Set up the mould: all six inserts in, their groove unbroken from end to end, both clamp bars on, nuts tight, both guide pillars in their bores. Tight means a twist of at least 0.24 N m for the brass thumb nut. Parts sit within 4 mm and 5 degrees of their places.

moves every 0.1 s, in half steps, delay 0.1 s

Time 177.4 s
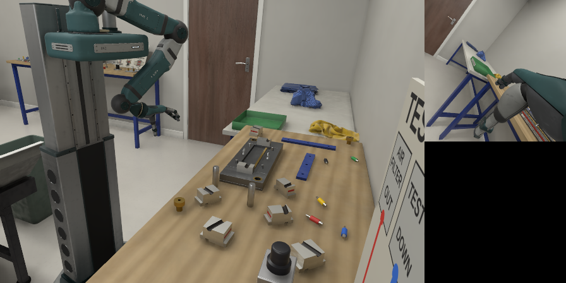C521 R453601559537588531573452549096t515488623i521606624m504606625e465504562

hold
B501500502
B502500506
B504500513
B505500519
B507500525
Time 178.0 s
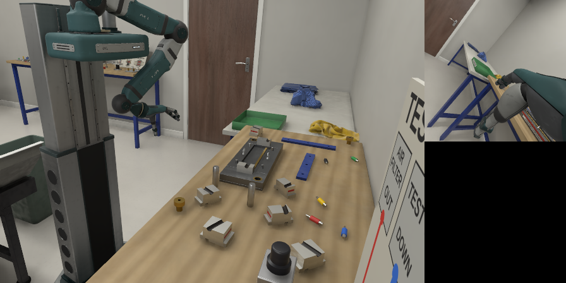C521 R453601560536588532572452551096t515488623i521606624m504606625e465504563

B510500531
B512500537
R500500500 B513501543
B514501549
B516501553
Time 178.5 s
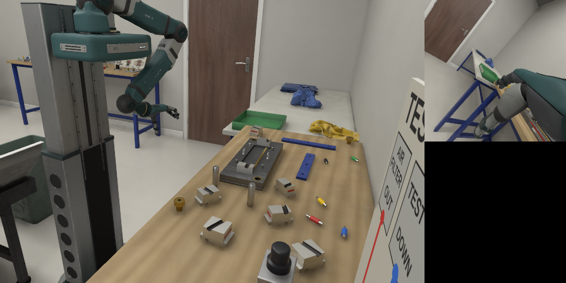C521 R452601566531588537564452561096t515488623i521606624m504606625e463504570

B518501557
B519501562
B520501566
B521501570
B522502573
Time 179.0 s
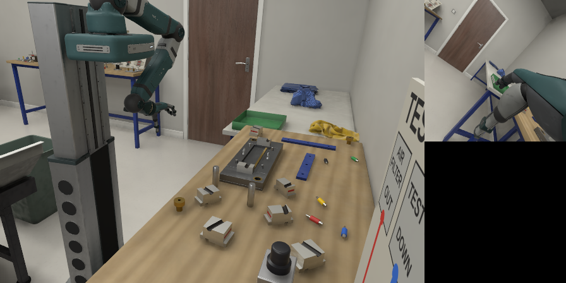C521 R449601575522588543548452574096t515488623i521606624m504606625e459504582

B523502577
B524502578
B525502579
B525502581
B525502583
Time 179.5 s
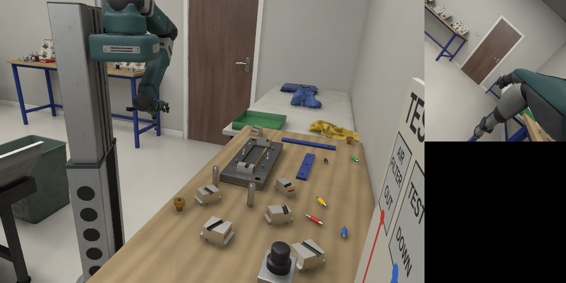C521 R442601586508588547524452585096t515488623i521606624m504606625e450504595

R498500501 B526502583
B526502584
R500500500500500500500 B525502584
B525502583
B525502581
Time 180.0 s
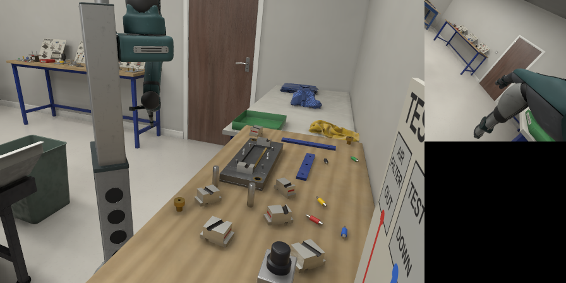C521 R432601594492588547496452588096t515488623i521606624m504606625e436504605

B524502580
B524502578
B523502575
B522502572
B521502568
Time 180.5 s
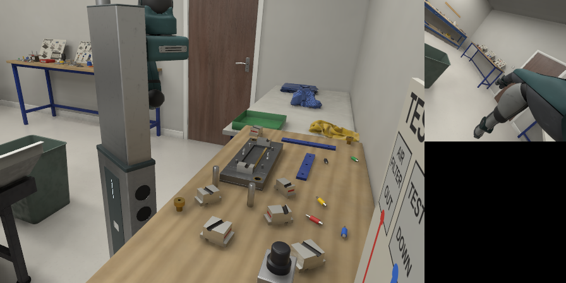C521 R420601599479588543470452583096t515488623i521606624m504606625e421504611

B520502564
B519502560
B517502556
B515501551
R500500500 B514501546
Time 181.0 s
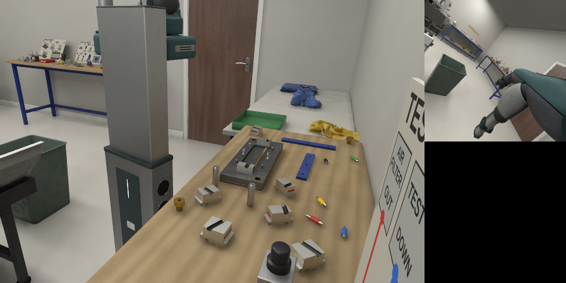C521 R410601600469588537451452573096t515488623i521606624m504606625e408504612

B513501541
B511501536
B509501530
B507501524
B505501518
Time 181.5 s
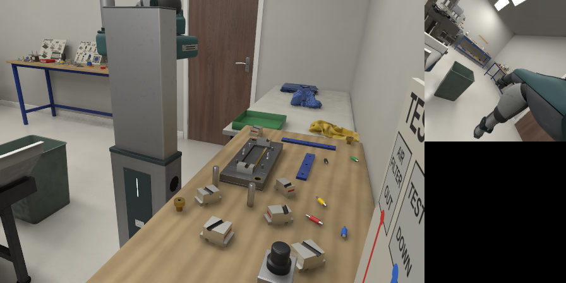C521 R405601600465588532442452566096t515488623i521606624m504606625e400504611

R502500501 B503501512
B501501506
B498501502
B492501501
B486501502
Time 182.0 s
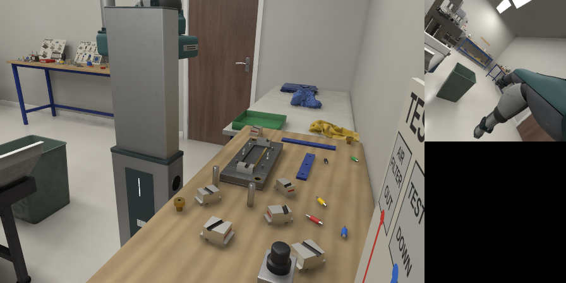C521 R404601599464588531440452565096t515488623i521606624m504606625e399504610

B480501504
B475501506
B469500507
B463500508
B458500507
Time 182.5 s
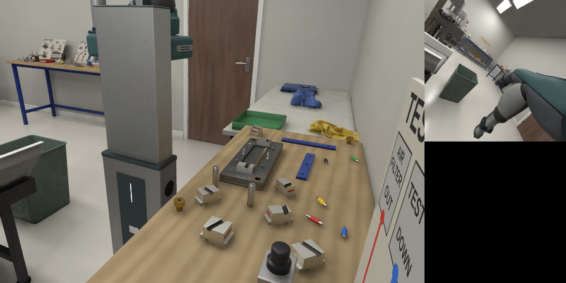C521 R398601588464588532441452565096t515488623i521606624m504606625e394504600

B453500507
B448499507
B444499507
B440499505
B437499504
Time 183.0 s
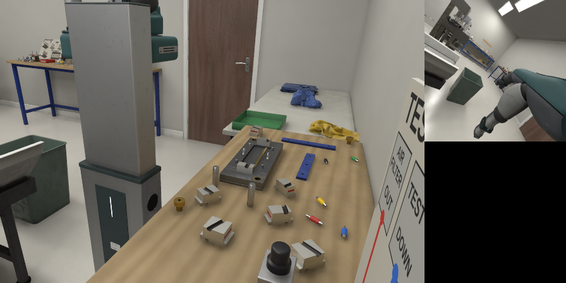C521 R386601562464588531440452565096t515488623i521606624m504606625e382504576

B435499504
B432499503
B430499502
B428499501
B427499501
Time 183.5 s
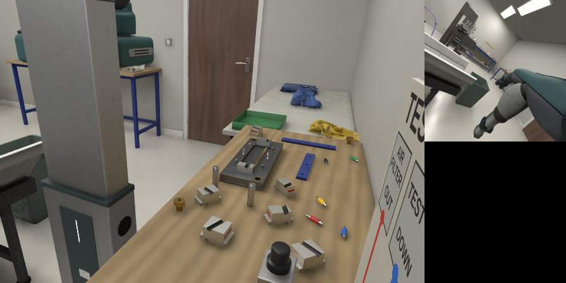C521 R370601528464588531440452564096t515488623i521606624m504606625e366504542

B427499500
B428499500
B428499499
B429499499
B431499498
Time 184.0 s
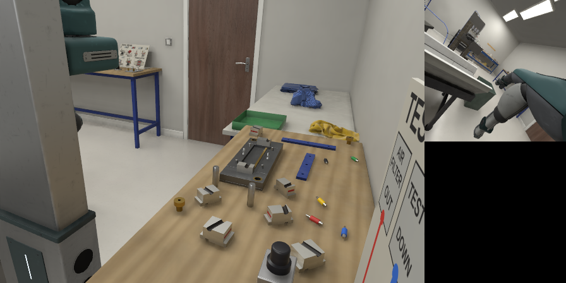C521 R353601491464588531440452564096t515488623i521606624m504606625e349504506

B433499498
B436499498
B439500498
B443500498
B447500499
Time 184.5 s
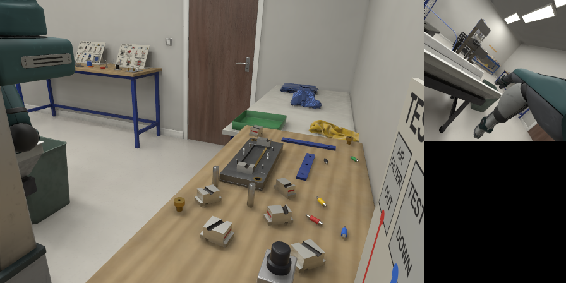C521 R338601459464588531440452564096t515488623i521606624m504606625e334504473

B451500500
B456500500
B461500500
B467500500
B473500500
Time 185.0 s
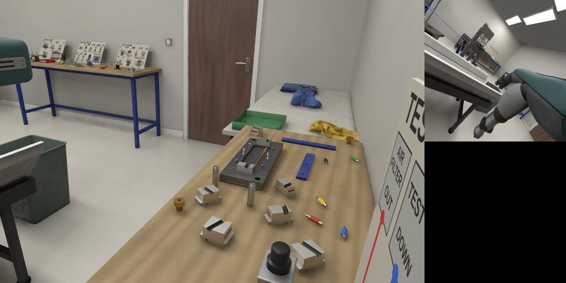C521 R328601437464588531440452564096t515488623i521606624m504606625e324504450

B478500500
B484500500
B490500500
hold
hold
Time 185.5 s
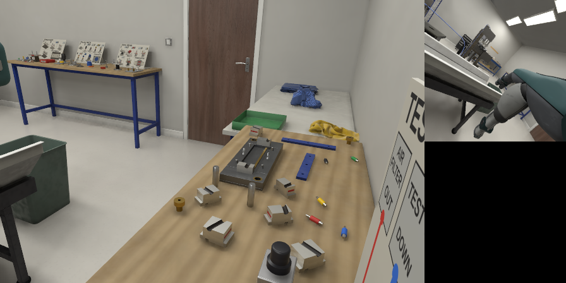C521 R324601428464588531440452564096t515488623i521606624m504606625e319504440

hold
hold
hold
R496504518499504498500
R492510539498508499500m500499500
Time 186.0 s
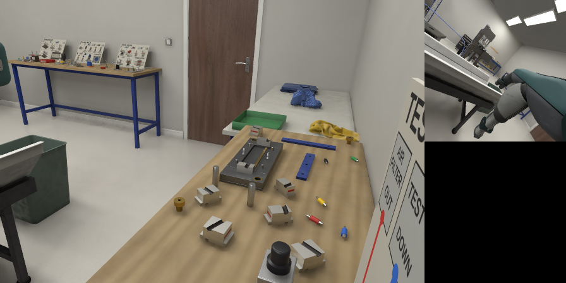C521 R324601429464588531440453564096t515488623i521606624m504606625e319504440

R489516561497512497500
R490518579497516495500t500501500i500499500
R495518588495518495500
R499514591495518495500t500502500i500499500m500499500
R510510591495520495500t500500501
